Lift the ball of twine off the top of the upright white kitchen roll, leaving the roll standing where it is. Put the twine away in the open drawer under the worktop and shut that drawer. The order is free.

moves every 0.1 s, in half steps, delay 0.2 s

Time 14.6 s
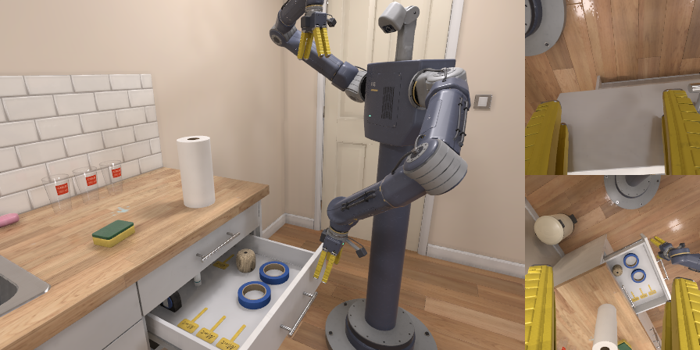C518 R550487567500600500544500410110e526453646 L552665484482598510449500414098e596553419

L498500501
L488502507
L477502514
L474502518
L472502517501500502500
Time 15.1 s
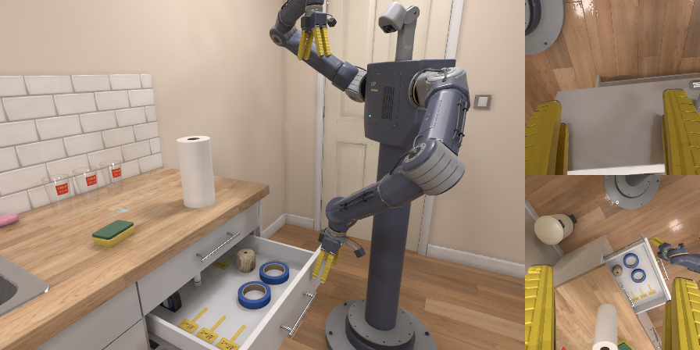C518 R550487567500600500544500410110e526453646 L550665485482598511449500414098e594553420

L464504523
L455504529501500502500
L445504534503500505500
L435504540502500507500
L423506545504500509500
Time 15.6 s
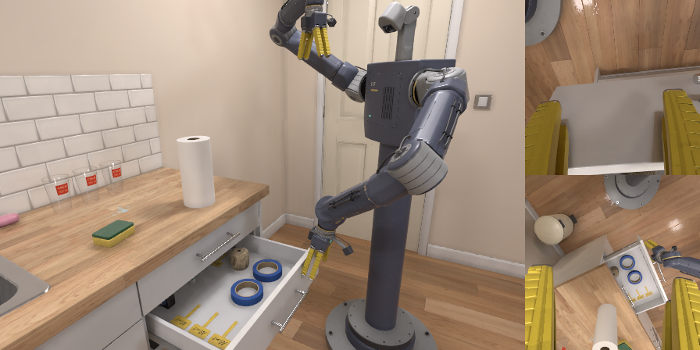C518 R550487567500600500544500410110e526453646 L540665491480597512449500414098e587555426

L415506551506500510500
L415506551505500512500
L415504551506500514500
L418502550508500515500
L418502548508500515500
